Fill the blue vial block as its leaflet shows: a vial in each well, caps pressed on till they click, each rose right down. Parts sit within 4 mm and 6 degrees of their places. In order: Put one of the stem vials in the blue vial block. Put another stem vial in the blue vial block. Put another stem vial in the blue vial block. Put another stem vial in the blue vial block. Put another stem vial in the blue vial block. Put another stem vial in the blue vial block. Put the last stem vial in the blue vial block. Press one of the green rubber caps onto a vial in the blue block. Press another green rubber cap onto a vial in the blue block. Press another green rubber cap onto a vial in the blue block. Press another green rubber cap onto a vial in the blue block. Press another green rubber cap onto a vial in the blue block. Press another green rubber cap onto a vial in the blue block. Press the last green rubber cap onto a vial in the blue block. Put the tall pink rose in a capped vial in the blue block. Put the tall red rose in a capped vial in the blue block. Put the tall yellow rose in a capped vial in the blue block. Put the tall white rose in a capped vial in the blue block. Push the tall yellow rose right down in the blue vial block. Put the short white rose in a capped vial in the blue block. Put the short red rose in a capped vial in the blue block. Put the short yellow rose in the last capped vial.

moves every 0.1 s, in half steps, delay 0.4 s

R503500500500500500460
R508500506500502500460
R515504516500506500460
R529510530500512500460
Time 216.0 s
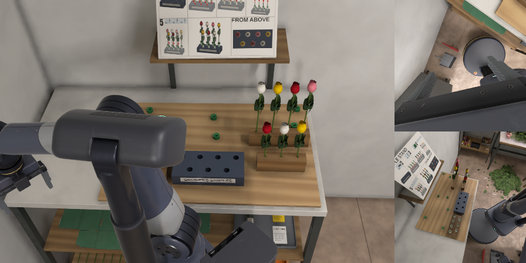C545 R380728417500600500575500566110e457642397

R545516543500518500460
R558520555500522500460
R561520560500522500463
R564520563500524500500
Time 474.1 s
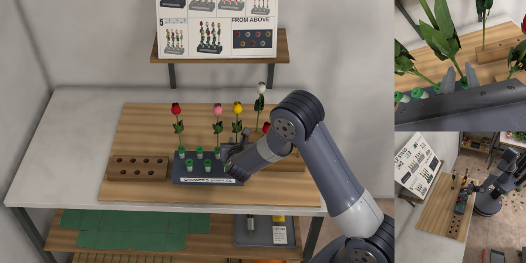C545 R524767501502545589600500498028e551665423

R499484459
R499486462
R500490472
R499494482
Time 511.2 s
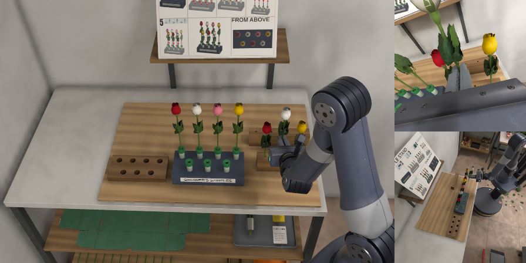C545 R556751484497529596600500503004e570651415

R426496504500500500500
R426496502
R425498503
R428498509
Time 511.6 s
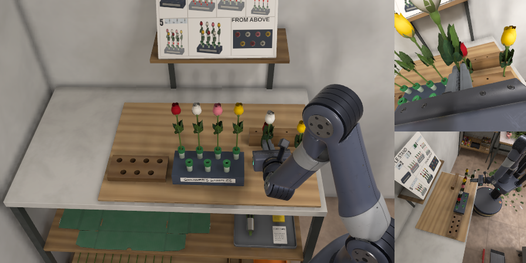C545 R544749481497529596600500503004e565651410

R432500513497500500500
R439506517
R452514522497498500500
R474520517
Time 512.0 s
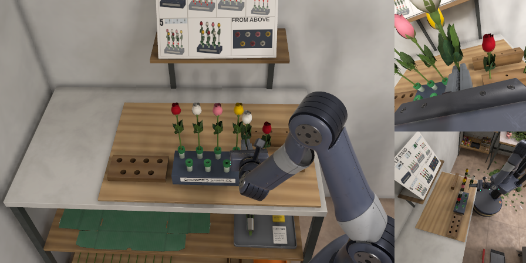C545 R527749482498529596600500503004e558654408

R493518507
R501510501
hold
hold
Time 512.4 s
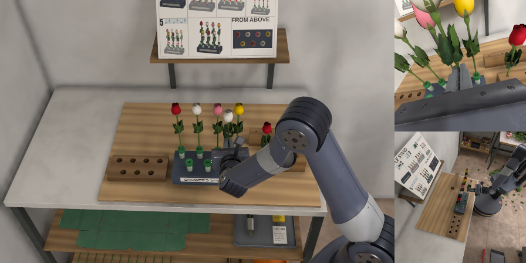C545 R515751485497531595600500503004e552658409

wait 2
R503504497
R501506496
R501508499
R503508500
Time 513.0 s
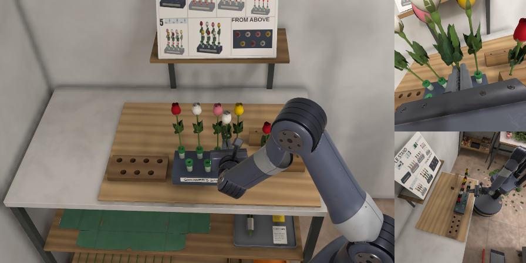C545 R514753486497531595600500503004e550660410

R503508500
R503510500
R501514501
R501516501
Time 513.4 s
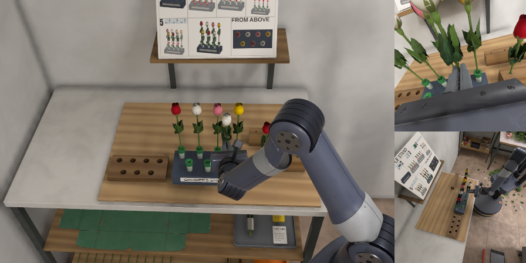C545 R514755485497531595600499503004e549661411

R503510500
hold
hold
hold
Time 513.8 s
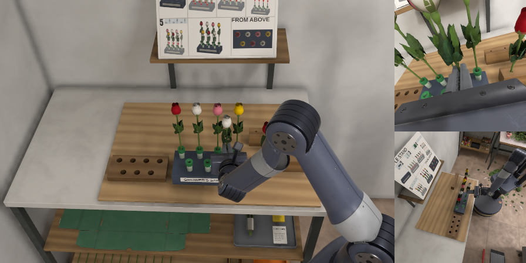C545 R514758486497531595600500503004e547663412

R501508499
R501518499
R501524499
R501528499
R501530499
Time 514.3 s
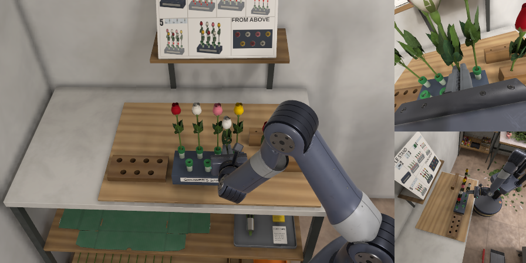C545 R515759486497531595600500503004e546663412

R501530499
R501526499
R501520499
R503516500
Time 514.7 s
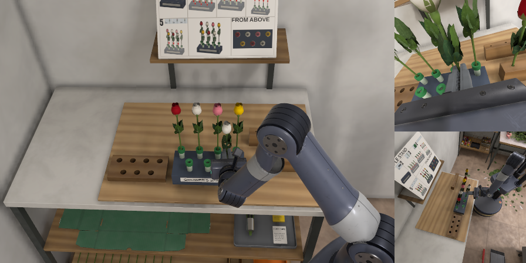C545 R514765485497531595600500503004e543667414

R501514501
R503512500
R501506499
R501502499
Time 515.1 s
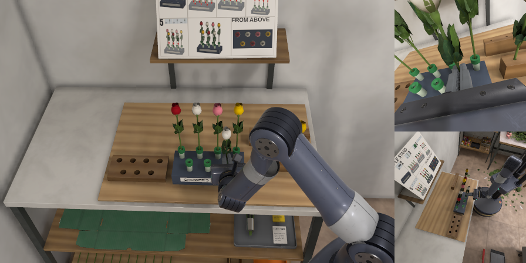C545 R514770485497531595600500503004e539672416

hold
hold
hold
hold
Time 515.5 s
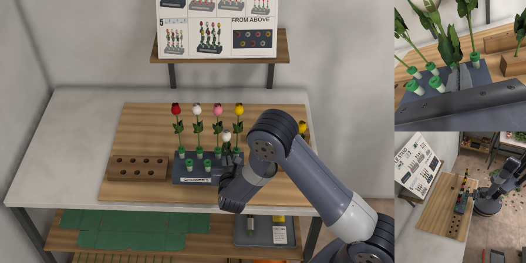C545 R514773485497531595600500503004e538674417

R503498500500502500524
hold
hold
hold
hold
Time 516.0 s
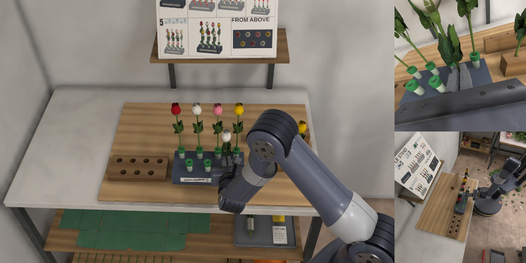C545 R514773485497531595600500503004e538674417

hold
hold
hold
hold
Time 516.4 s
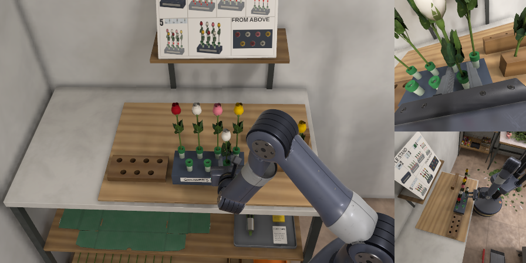C545 R514773485498531595600499502028e537674417

R502498493
R502498484
R502496470
R502494459
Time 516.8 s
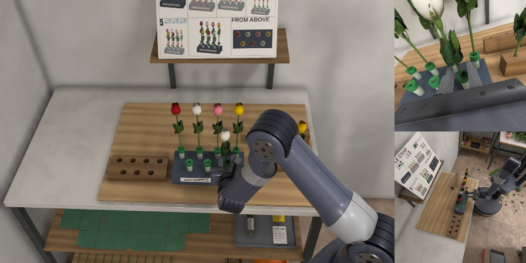C545 R514773485498531595600499502028e537674417

R504492458
R502494459
R502496470
R502498482
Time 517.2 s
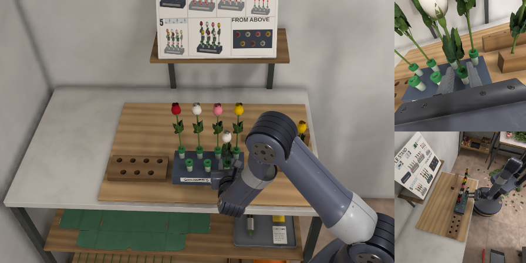C545 R514772481498531595600500503028e537673415

R502498490
hold
hold
hold
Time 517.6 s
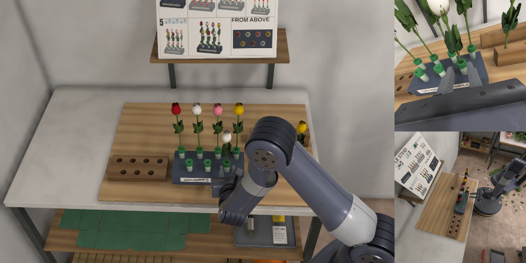C545 R515771473498531595600500503028e536671409

hold
hold
R504500501
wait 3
R513498502500500500496
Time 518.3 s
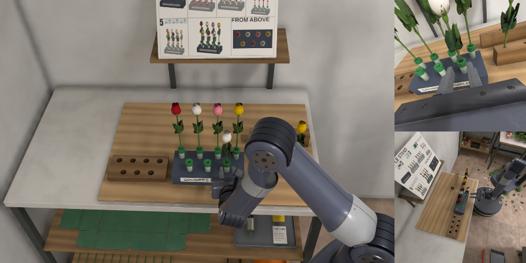C545 R515771472498531595600500502028e535671408

R525498503
R545496506501500501500
R561496508
R569500511503498500500
R572504511
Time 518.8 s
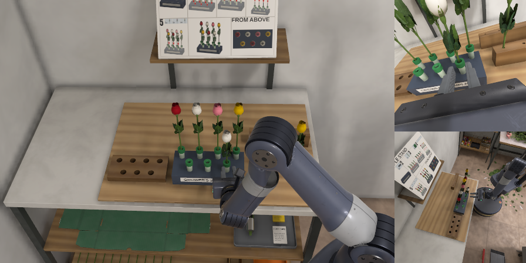C545 R516771473498531595600499502024e536671409

R572508514
R570512515501500501500
R566516517
R556518521500498500500
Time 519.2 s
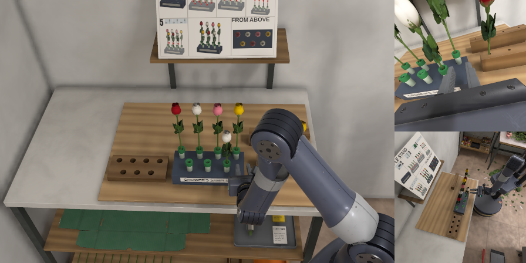C545 R529771475497530595600500504024e539670413

R545518529
R530516537
R514514534
R504510527
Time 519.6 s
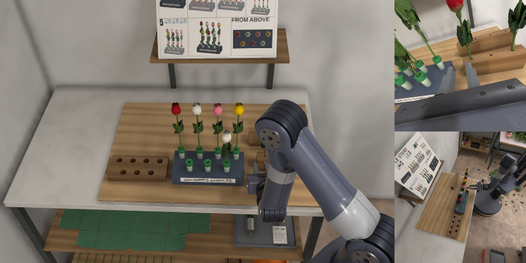C545 R544774479496529596600500504024e543672423

hold
hold
R501498499
hold
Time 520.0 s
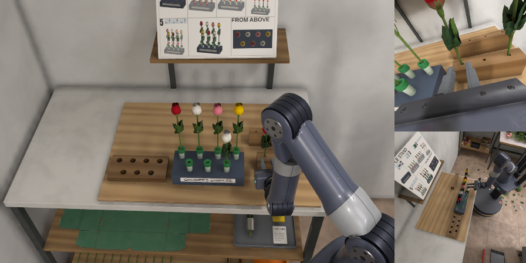C545 R549778486496529595600500505024e548676433

R501500501
R503500506
R503498511
R502498520
R501498530
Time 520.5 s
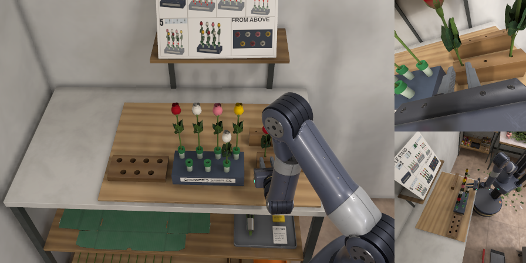C545 R548778487496529596600500505024e548677434

R501498533
R504498533
R504498524
R504500513
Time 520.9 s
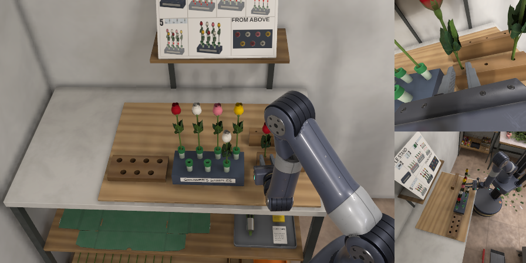C545 R549778491496529596600500505024e550677436

R500500506
hold
R501498499
hold
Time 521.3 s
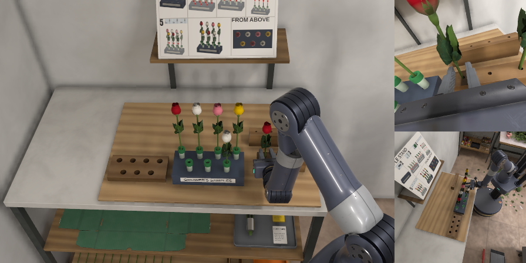C545 R549778497496529596600500504024e553676438

hold
hold
R501500499500500500476
hold
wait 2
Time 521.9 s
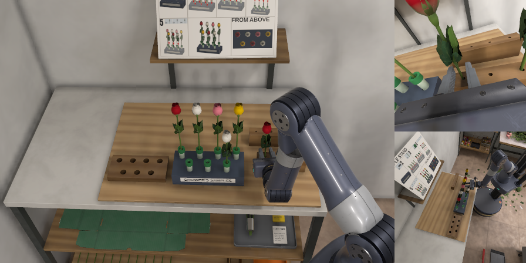C545 R549778498496529596600500505024e554677439

hold
hold
hold
hold
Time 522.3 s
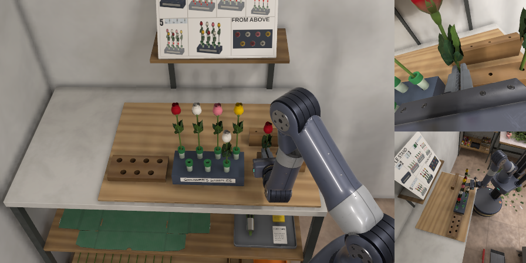C545 R549778498496529595600500505005e554677439

hold
hold
hold
R503488500
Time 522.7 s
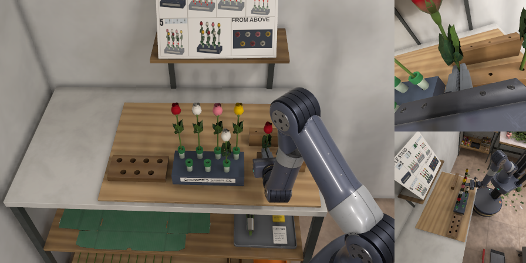C545 R549778497496529596600500505004e554677439

R503474500
R501454499
R500436500
R501428499
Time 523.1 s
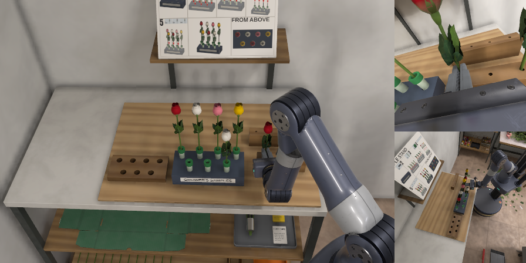C545 R549778498496529595600500505004e554677439

R500426494
R495436483
R486452471
R477468456501502501500
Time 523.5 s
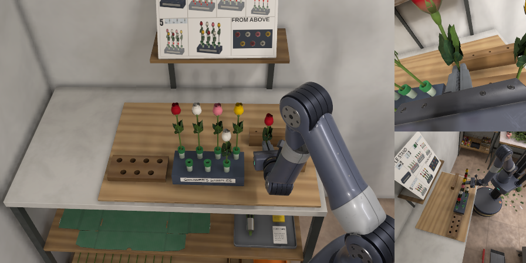C545 R549767498496530595600500505004e558668433

R468482441
R461488437500502500500
R459488443
R451490452
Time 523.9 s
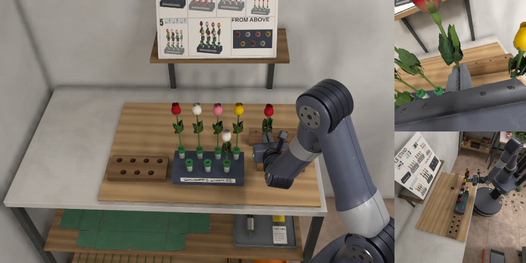C545 R547754493496529596600500504004e564657421

R443492464
R434494469
R431494475
R430494479500500500500
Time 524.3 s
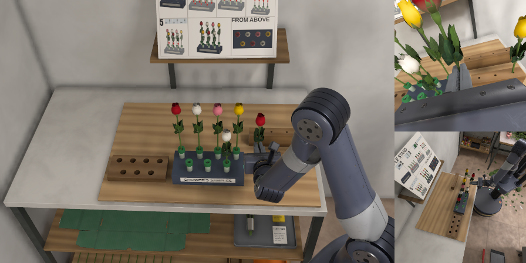C545 R538752480497529596600500503004e560654411

R428496483
R429496493
R432496507
R432496519
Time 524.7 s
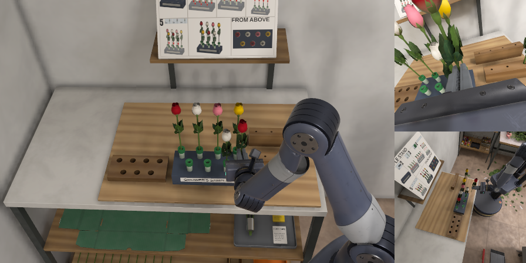C545 R523751473497529596600500503004e554655404

R437494524
R453494537
R474498550
R491502556497500500500
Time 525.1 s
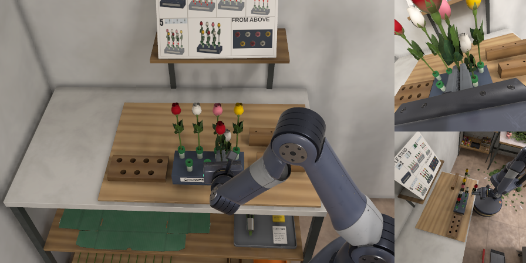C545 R507750472498529596600500503004e548658401

R501508550
R504514530
R501518510
R500512500
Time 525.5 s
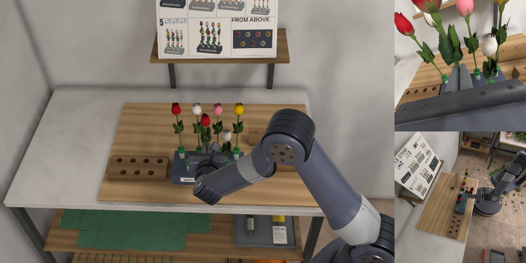C545 R498750481498530595600500502004e544662405

hold
hold
R507502499
R507508499
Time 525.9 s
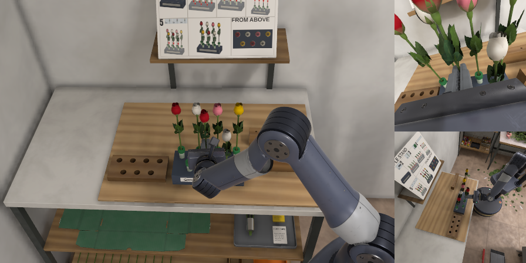C545 R497753487498531595600500503004e542666410

R507510499
R506508500
R504508499
R501510499
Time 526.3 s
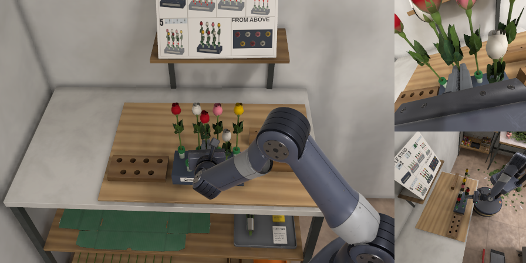C545 R498754487498531595600500503004e542666410

R501514499
R503516500
hold
R503502500
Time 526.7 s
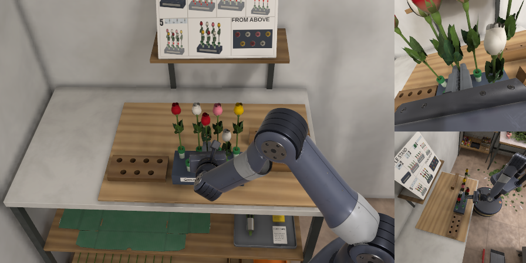C545 R499756486498531595600500503004e541667410

hold
hold
hold
R503508500
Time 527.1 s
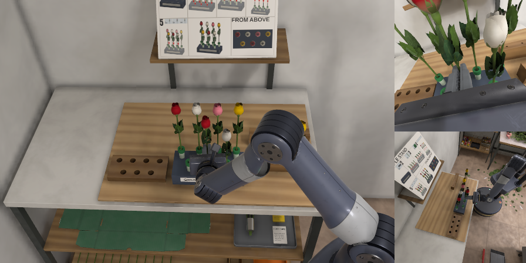C545 R499759486498531595600500503004e539669411

R503518500
R503526500
R503530500
R503530500
R501530499
R501526499
R501520499
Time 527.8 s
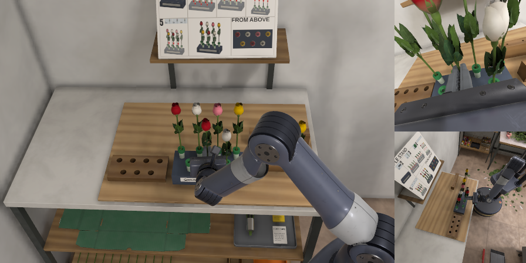C545 R499763486498531595600500502004e537671412

R501516499
R501514499
R503508500
R503504500
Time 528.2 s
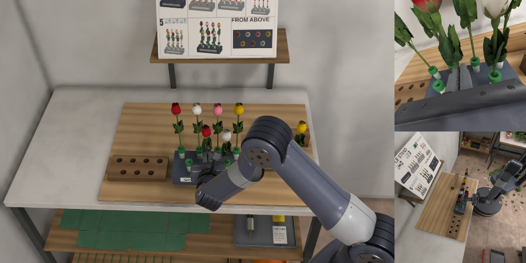C545 R499769486498531595600500502004e534676414

R503502500
hold
hold
hold
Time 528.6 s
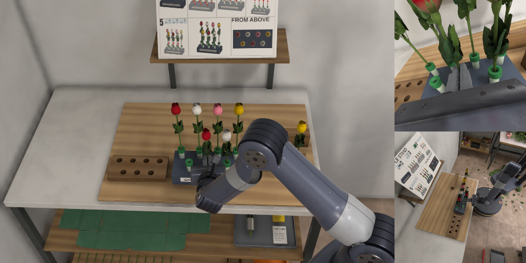C545 R498773486498531595600500503004e532678414

hold
R503500500499500501524
hold
hold
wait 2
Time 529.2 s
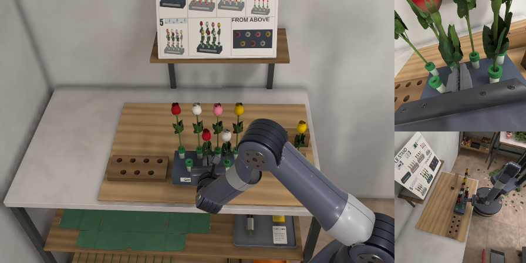C545 R498773486498530595600500503004e532679414

hold
hold
hold
R501498496
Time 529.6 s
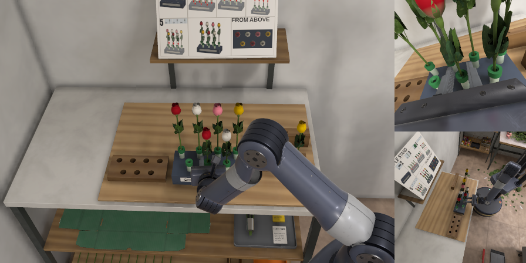C545 R499773486498531595600500503028e532678415

R503496489
R503496480
R503494469
R502494459
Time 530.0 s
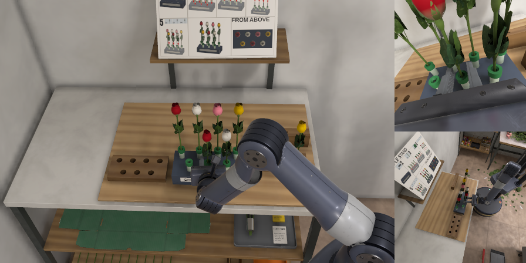C545 R499773486498531595600500503028e532678415

R501494458
R501494463
R502494473
R503496486
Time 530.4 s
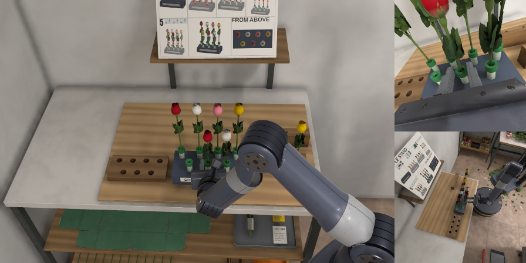C545 R499772481497531595600500503028e532677412

hold
hold
hold
R513500499500500500496
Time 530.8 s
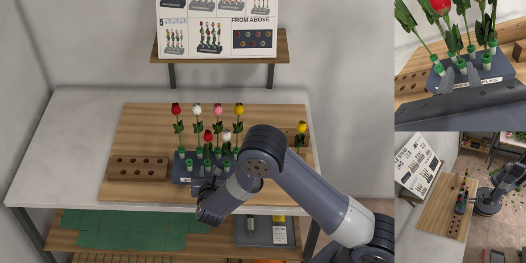C545 R499771474497531595600500503028e531675407

R527500499
R545498498
R564498497503500500500
R574498496
R576498496
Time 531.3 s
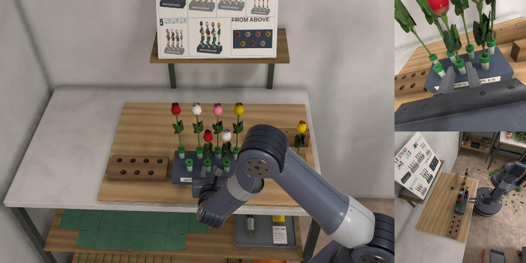C545 R500772474498531595600500503024e531675407

R579498496
R582500496
R576500498503500500500
R575502500
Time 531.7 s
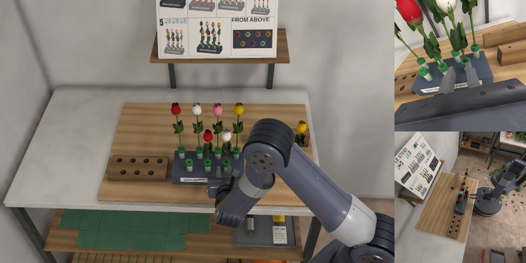C545 R514771473497530595600500503024e534672408

R575502500
R578502500
R578504503
R579506504
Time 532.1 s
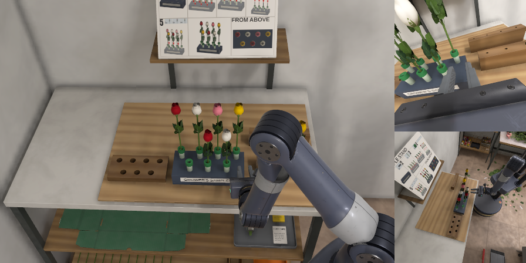C545 R531771473497529596600500503024e539670413

R579504507
R579504510500500500500
R575504511
R573504513500498500500
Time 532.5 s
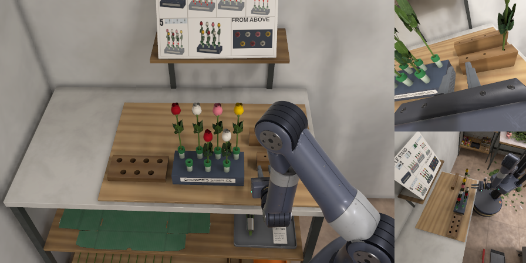C545 R547772473497529596600500503024e543671420

R570508515
R566512520
R550514529
R530514537
